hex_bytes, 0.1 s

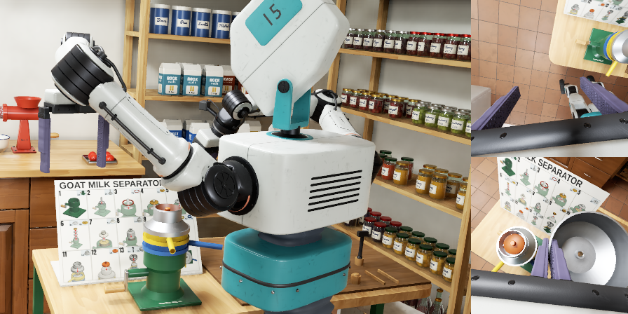R -75 409 1679, -37 87 33, 68 0 74, 6. L -336 321 1371, 0 100 0, 73 0 69, 128. Base. Camera 1530, 2 20 98, 100 -8 0

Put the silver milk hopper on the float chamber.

8266D37BF82880C7C4FFF800800800800800800000800800800
